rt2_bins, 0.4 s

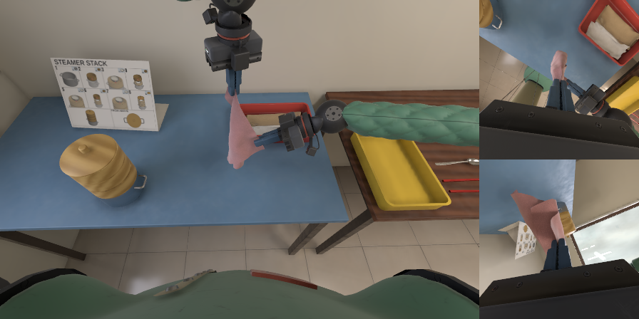R 535 -57 268, -6 91 -42, -98 2 18, 2. L 573 13 422, 0 2 -100, 40 -92 -2, 2. Base. Head 0 55. Camera 136 -3 753, 57 0 -82, 0 -100 0

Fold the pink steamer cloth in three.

0 125 110 136 97 126 132 255 122 126 125 133 128 161 255 128 128 128 128 128
